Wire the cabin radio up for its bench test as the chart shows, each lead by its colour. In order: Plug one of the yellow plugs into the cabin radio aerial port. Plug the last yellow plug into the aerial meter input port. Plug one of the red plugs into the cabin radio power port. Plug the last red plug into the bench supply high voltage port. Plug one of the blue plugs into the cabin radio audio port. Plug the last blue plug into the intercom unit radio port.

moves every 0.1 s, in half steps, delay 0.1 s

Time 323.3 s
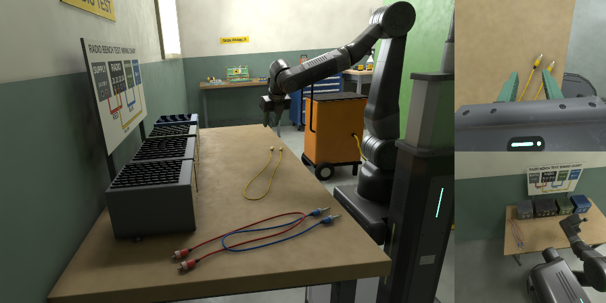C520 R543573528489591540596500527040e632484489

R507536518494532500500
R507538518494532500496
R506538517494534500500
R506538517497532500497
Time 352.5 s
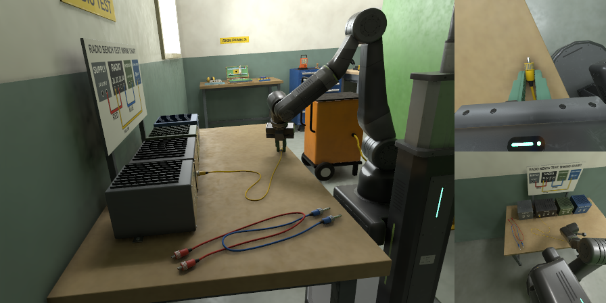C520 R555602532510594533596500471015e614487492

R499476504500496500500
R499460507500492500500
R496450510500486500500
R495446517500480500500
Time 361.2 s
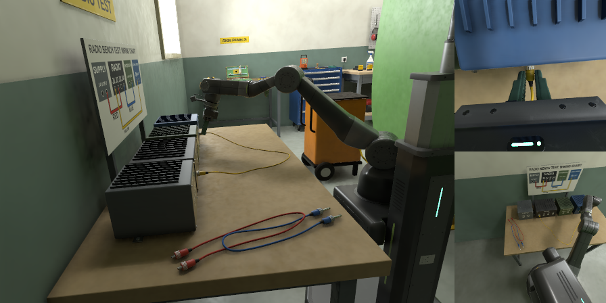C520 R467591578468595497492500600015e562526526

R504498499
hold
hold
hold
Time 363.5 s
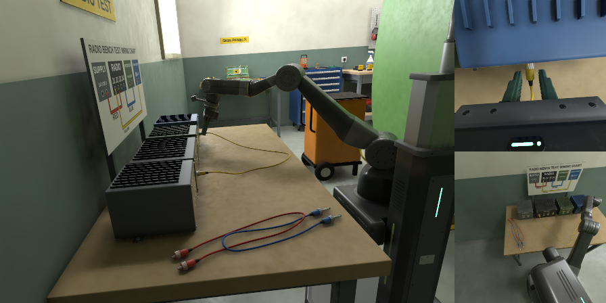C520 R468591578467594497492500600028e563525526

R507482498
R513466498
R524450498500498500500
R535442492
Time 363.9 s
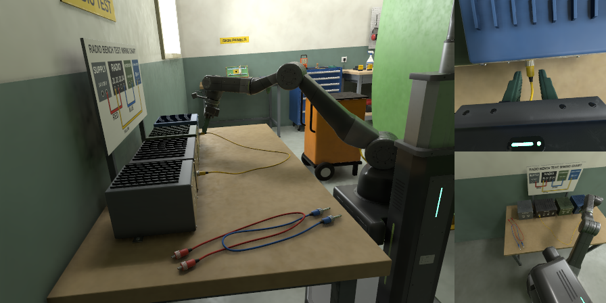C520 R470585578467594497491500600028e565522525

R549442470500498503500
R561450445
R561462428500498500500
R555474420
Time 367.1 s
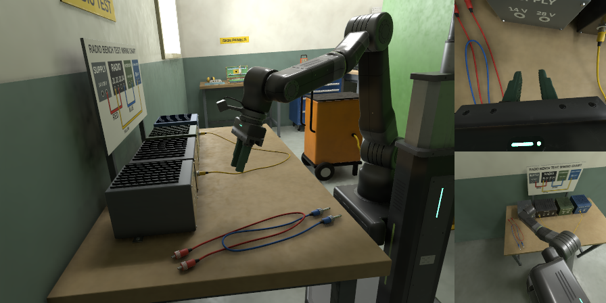C520 R505574419468594490468499595028e605492465

R496506401499492501500
R483508403499492501500
R472514408500490500500
R463518414497490500500
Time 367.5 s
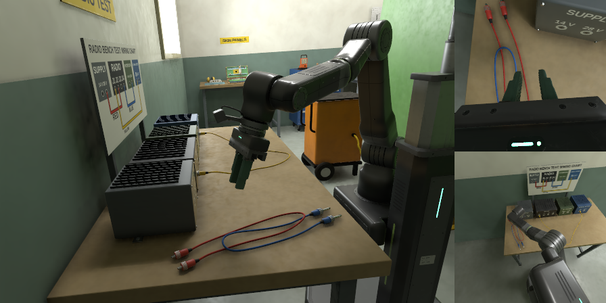C520 R503576398468594488463499593028e600498453

R452522420497492500500
R444526426499492501500
R434532439499492501500
R426536453499494501500
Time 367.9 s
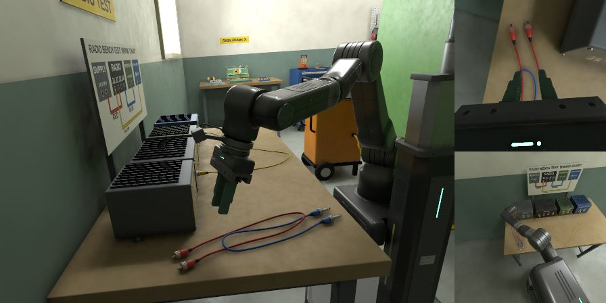C520 R492582380470594486457500590028e588510440

R426538470500496500500
R436536483
R452526492499498501500
R467516496
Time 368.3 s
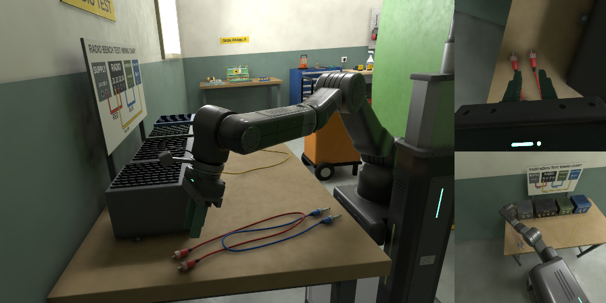C520 R476591374470594485454500589028e573531430

R484506499
hold
hold
hold
hold
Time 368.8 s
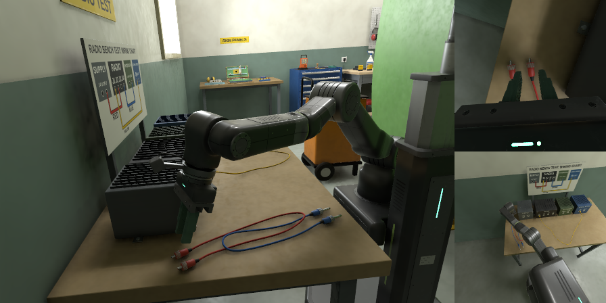C520 R474592373470594485454500589028e571533430

hold
R501498504
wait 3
R503500503
R503504503500498500500
R503508503
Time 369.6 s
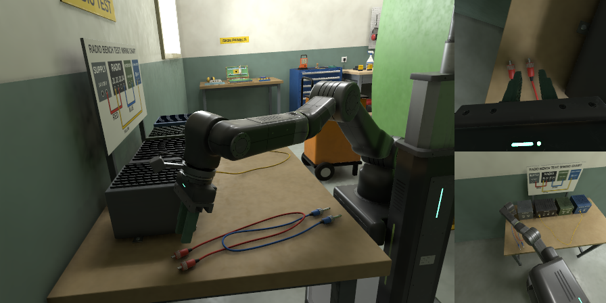C520 R474592373470594485454500589028e571533430

R501510504499498501500
R503510503
R503508503500498500500
R503508503500498500500
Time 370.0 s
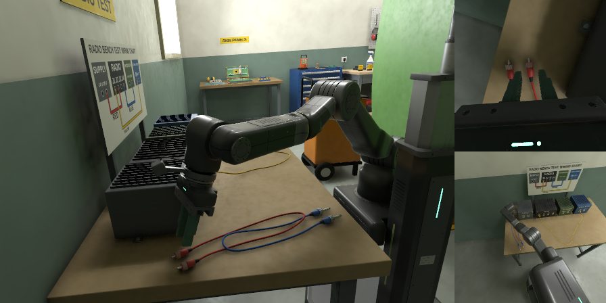C520 R474594374470594484453500588028e571532430

R500508503
R503508503
R503510503500498500500
R503510503
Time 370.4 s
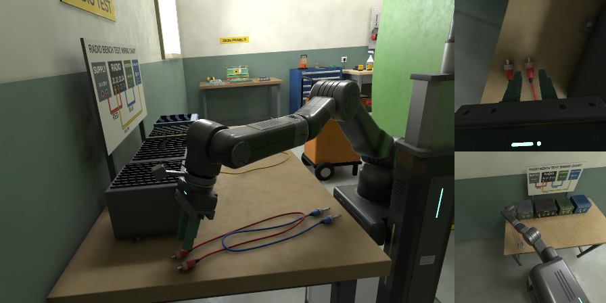C520 R474597374470594484452500588028e571532430

R503510503
R501510501
R501510501
R501508501
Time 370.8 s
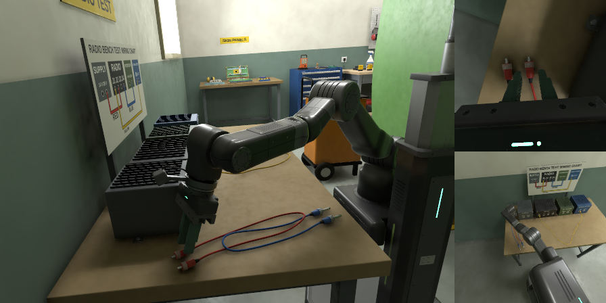C520 R474599374470594483451500587028e571533430

R501506501
R501504501
R501502501
R501500501
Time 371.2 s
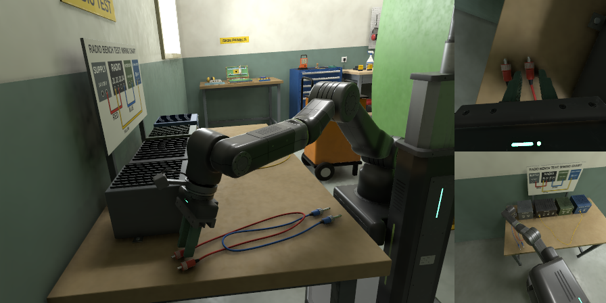C520 R474601374470594483451500587028e571533430

R501500501
R503500503
R503500503
hold
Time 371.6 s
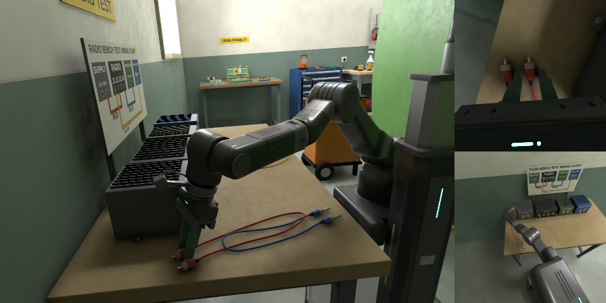C520 R474602374470594483451500587028e571534430

R501500501500500500472
hold
R503498503
hold
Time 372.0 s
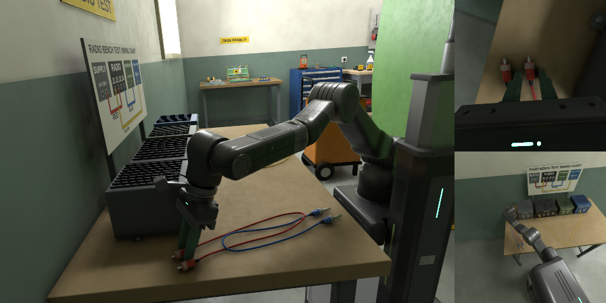C520 R474602374470594484451500587028e571534430

hold
hold
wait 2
R506490503
R513480504499502501500
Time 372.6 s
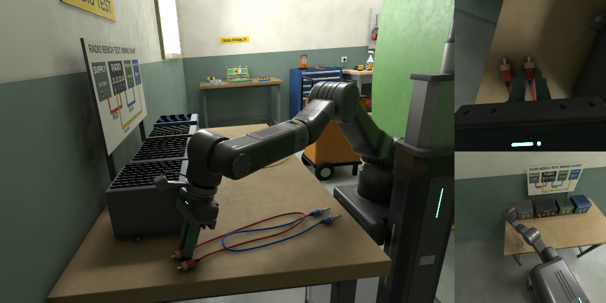C520 R474601374470594484451500587015e571533430

R521470507499504501500
R528462508499504499500
R538458512499506499500
R547456518500508500500
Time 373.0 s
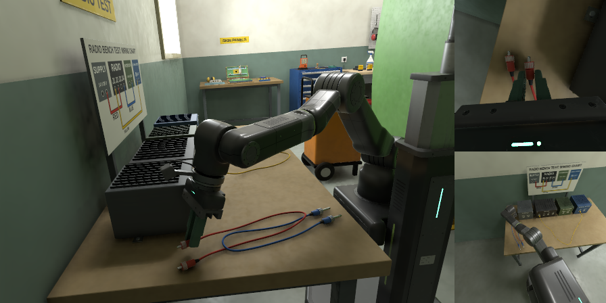C520 R480594375470594484455501589015e576525433

R550456523500510500500
R548462528501510499500
R549466530501510499500
R550468532500510500500
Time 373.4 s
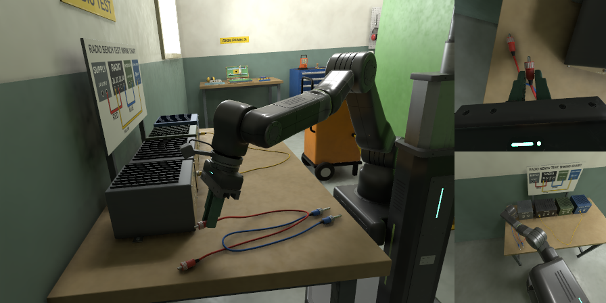C520 R490586381469594486461500592015e585514438

R549470539500510500500
R542476546500512500500
R530480555500512500500
R524484562500510500500
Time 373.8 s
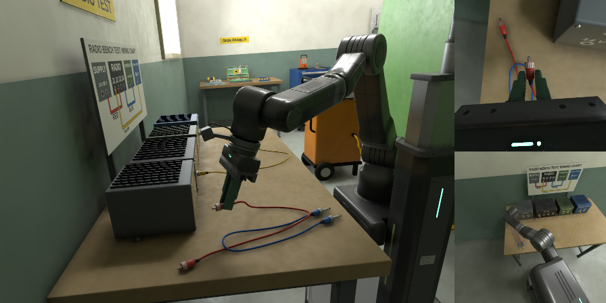C520 R498581390467594489469501595015e593504445

R518488565500508500500
R514490563501508499500
R509492565501506499500
R508492566500506500500
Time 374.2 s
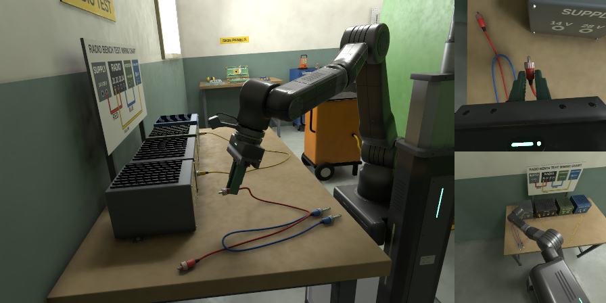C520 R501579403467594491474500597015e598499453

R508492569500506500500
R505492569500506500500
R501494568500506500500
R501496565500506500500
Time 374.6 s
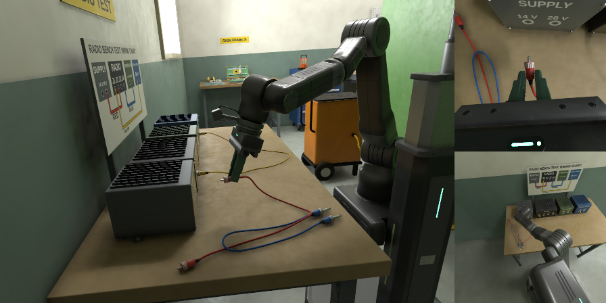C520 R502578416467594492478501598015e600496459

R501498565500506500500
R498498565500506500500
R497500567500506500500
R494502567501506501500
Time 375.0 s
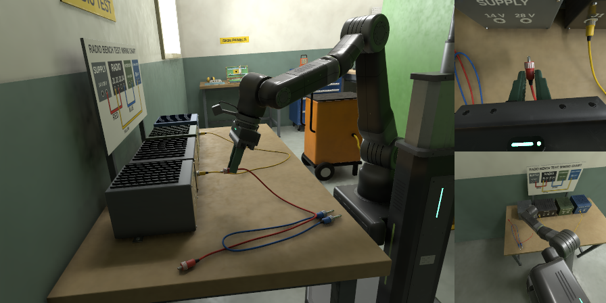C520 R501578432466594493483501599015e603493466

R494502567501506501500
R495504568500506500500
R494506569501506499500
R490506571500504500500
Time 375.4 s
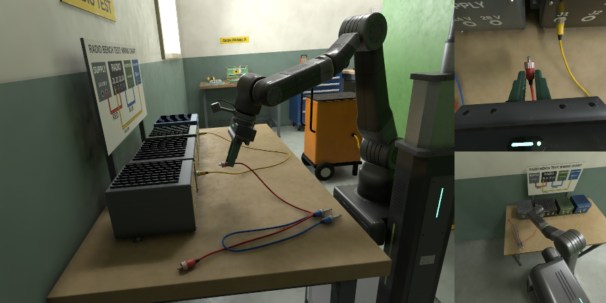C520 R499579446466594495487501599015e603492471

R487508568500504500500
R488508567500506500500
R487512562
R481518560
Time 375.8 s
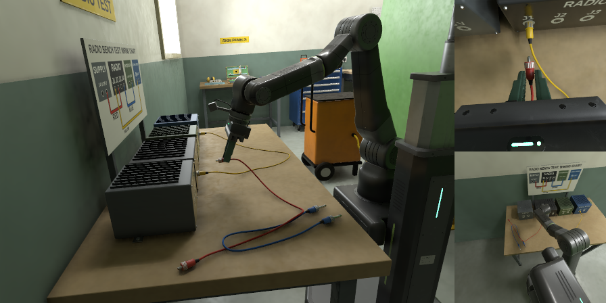C520 R496582460466594496490501600015e601492475

R472526551500502500500
R464530540
R464530526
R466528517
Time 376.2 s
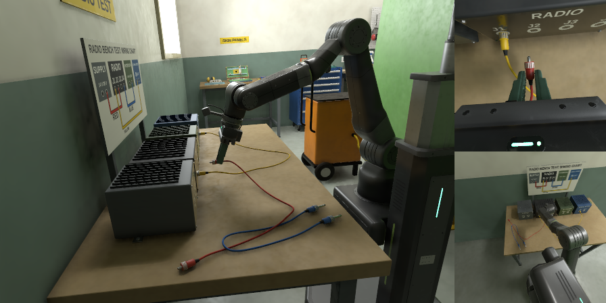C520 R489587468466594496491501600015e595494477

R473520510
R483512506
R494506503
R499500501
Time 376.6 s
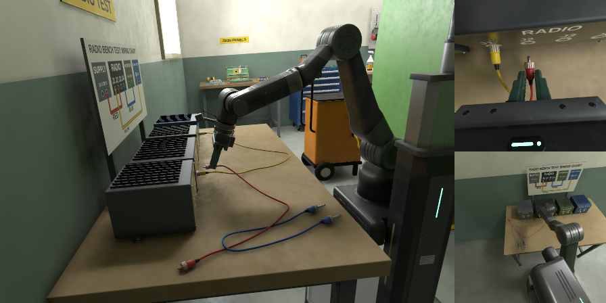C520 R484592470466594496491501600015e588498476

hold
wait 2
R497496500
R493496502
R490496502
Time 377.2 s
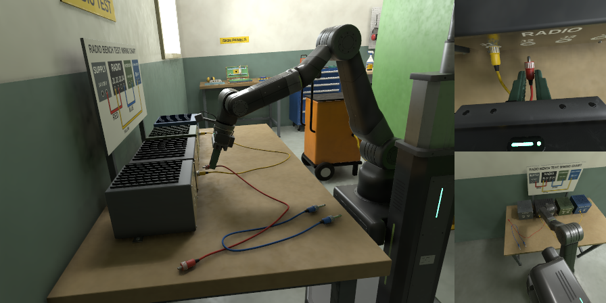C520 R483591470466594496491501600015e588498476

R490498502
R489498500
R490498499
R492498500
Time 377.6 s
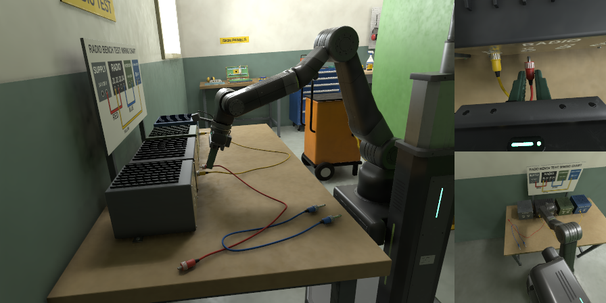C520 R481591470466594496491501600015e586499476

R493498502
R494498500
R494498500
R494500500
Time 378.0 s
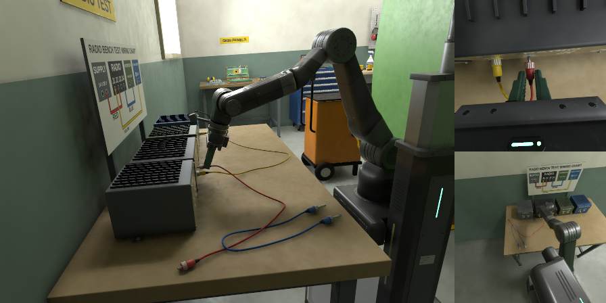C520 R479591470466594496491501600015e584500476

R494500500
R494500500
R494500500
R494500500
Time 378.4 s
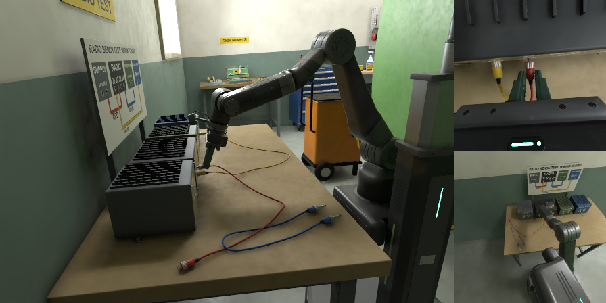C520 R478591469467594496491501600015e584501475

R493500499
R493500499
R493500499
R492500500500500503500
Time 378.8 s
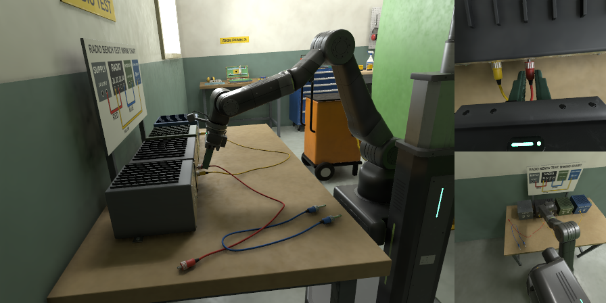C520 R478591469467594497492501600015e583501475

hold
R492500500
R493500499
R493498499
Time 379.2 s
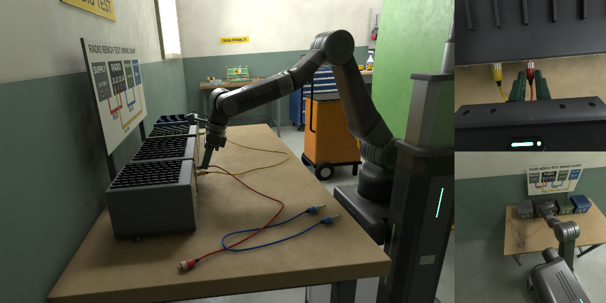C520 R477591469467594497492500600015e583501475

R493498499
hold
R493498499
R492500500
hold
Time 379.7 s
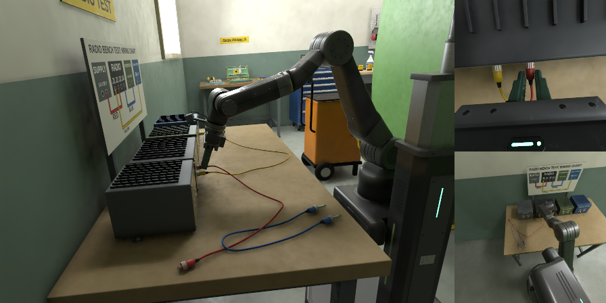C520 R477591469467594497492500600015e582502475

R490500499
hold
R500500500500500500500
R500500500500500503500
hold
R500500500499500501500
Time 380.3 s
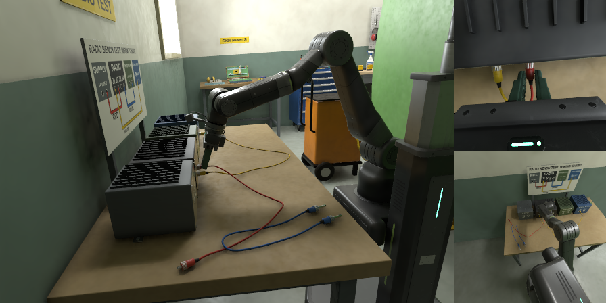C520 R477591469467594497492500600015e582501475

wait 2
R497500500
hold
R496500501
R494500500500500503500
hold
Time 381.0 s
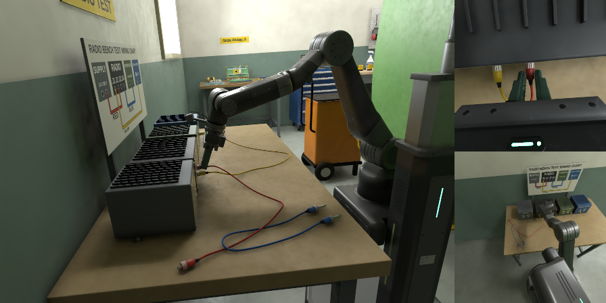C520 R477591469467594497492500600015e582501475

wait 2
R497500500
R500500500
R503500500
hold
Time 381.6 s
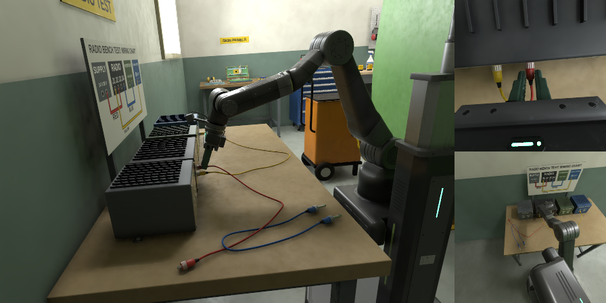C520 R477591469467594497492500600015e582501475

R504500501
hold
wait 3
R503500500499500499515
R503500500499500499513
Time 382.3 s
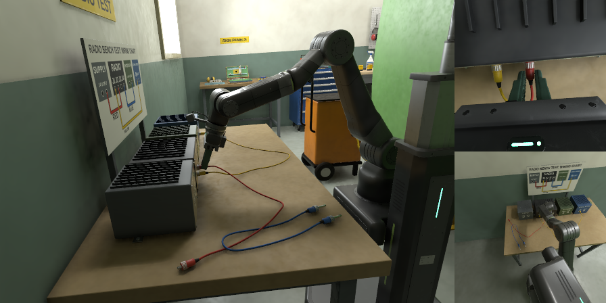C520 R477591469466594497492500600015e583501475

hold
hold
hold
hold
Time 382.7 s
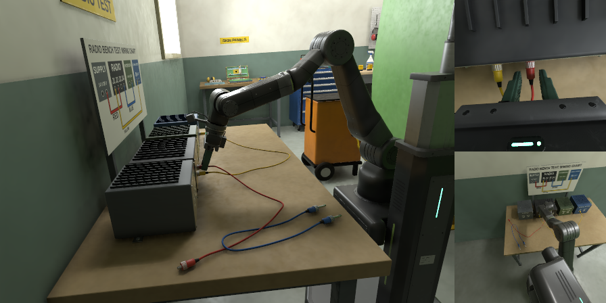C520 R477591469466594497492501600028e583501475

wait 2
R506484503
R511468503501500501500
R521452501501498501500
R532446495
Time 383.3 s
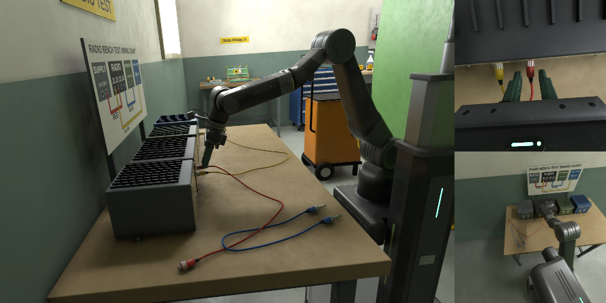C520 R479587469466594497492500600028e587499476

R548448477500496500500
R559458457500496500500
R561470440500494500500
R556480428500494500500
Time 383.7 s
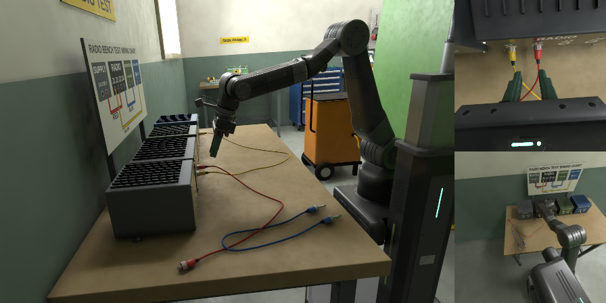C520 R487578464466594496489500599028e595494476

R543490419500492500500
R531498410500490500500
R524500406499490499500
R524500406499488499500
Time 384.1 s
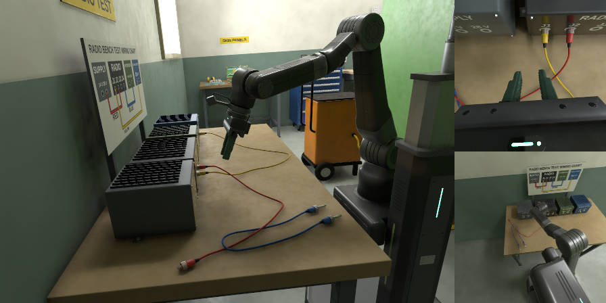C520 R497575444466594495482499598028e603492470

R521500406500486500500
R518500406500486500500
R517502408497486500500
R516502409497486500500
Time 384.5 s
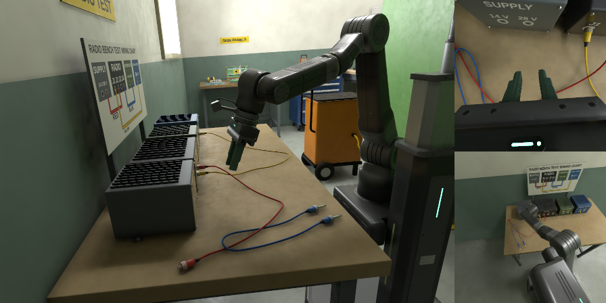C520 R502576423467594492473499596028e602494463

R513502409500484500500
R509502405500484500500
R506504405499486501500
R500504408499486501500
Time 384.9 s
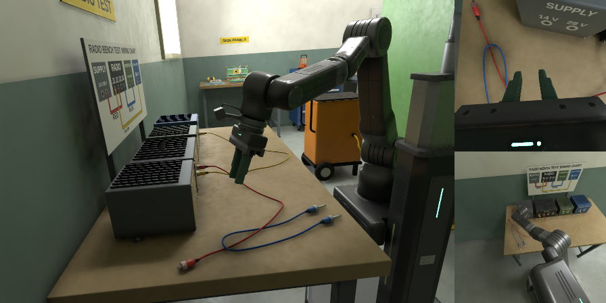C520 R504576403468594488462499593028e600498454

R485508413499484499500
R468514418499484499500
R454520424499486501500
R447524429499488501500
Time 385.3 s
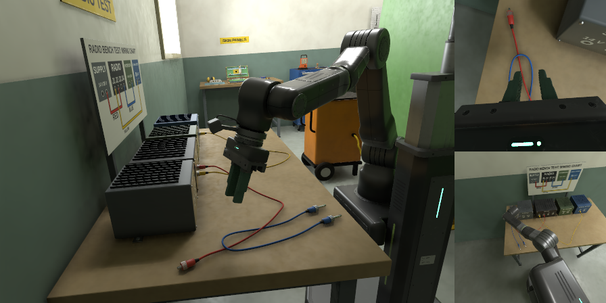C520 R499579384470594484452500588028e591508442

R442530433499490501500
R441532440499490501500
R444532454499492501500
R447532468499494501500
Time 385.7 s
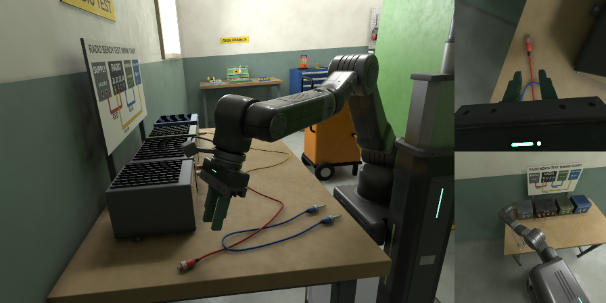C520 R486586369471594482446500584028e579524431

R460526481
R473518488
R487508496
R497502500
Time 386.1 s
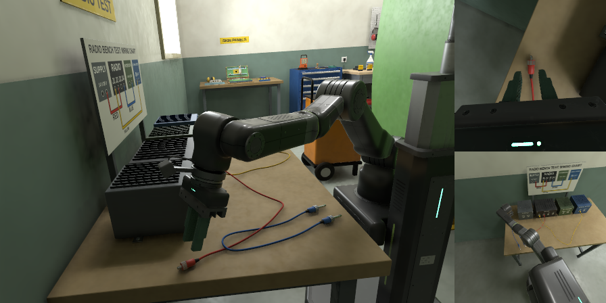C520 R479591365471594481444500583028e574533427

hold
hold
hold
R501502501500502500500
R501508501500504500500
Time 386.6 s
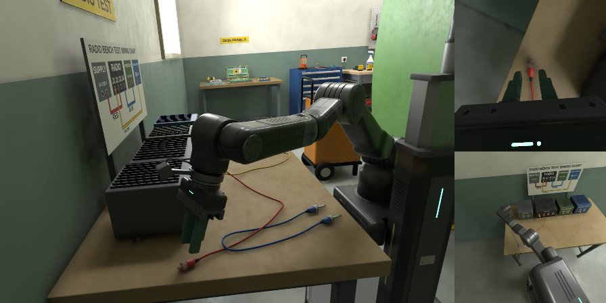C520 R478592365471594481444500583028e573534427

R503510503499506499500
R503508503499506499500
R503508503500504500500
R501510501500504500500
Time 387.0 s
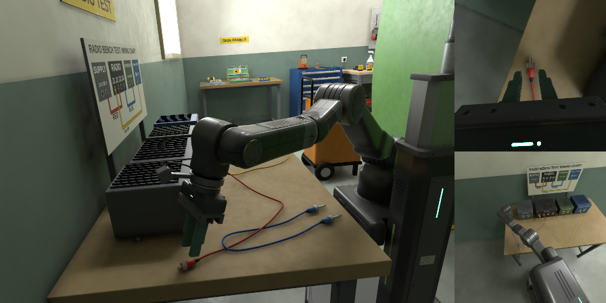C520 R478594365471594482448500585028e573534426

R501508501500506500500
R500508503
R503510503500502500500
R503510503500502500500
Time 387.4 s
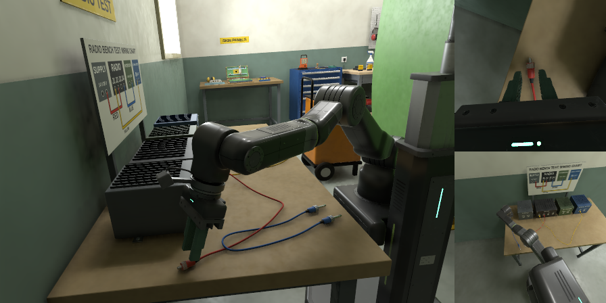C520 R478597365471594483450500587028e573535426

R503508503500502500500
R503510503
R501510504
R501510501
